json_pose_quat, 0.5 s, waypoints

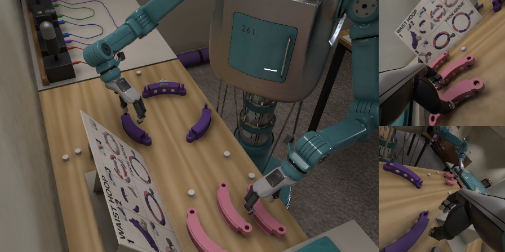R 411 -300 127, 0 0 -100, 17 98 0, 53, tips 15 13 125, 21 80 125, 4 81 126. L 476 188 70, 0 0 -100, -82 57 0, 51, tips 15 -14 124, 21 -80 125, 4 -80 125. Base. Camera 1038 282 897, -61 -36 -70, -51 86 0
{"right": {"position": [0.411, -0.300, 0.127], "rotation": [0.002, -0.087, -0.996, 0.002], "gripper": 0.053, "thumb": [0.015, 0.013, 0.125], "index": [0.021, 0.080, 0.125], "middle": [0.004, 0.081, 0.126]}, "left": {"position": [0.476, 0.188, 0.070], "rotation": [0.001, 0.462, -0.887, -0.001], "gripper": 0.051, "thumb": [0.015, -0.014, 0.124], "index": [0.021, -0.080, 0.125], "middle": [0.004, -0.080, 0.125]}, "base": [0.000, 0.000, 0.000]}

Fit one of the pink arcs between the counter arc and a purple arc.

{"right": {"rotation": [0.001, -0.087, -0.996, 0.003], "gripper": 0.052}, "left": {"position": [0.478, 0.187, 0.028], "rotation": [0.001, 0.458, -0.889, -0.001], "thumb": [0.015, -0.013, 0.124]}}
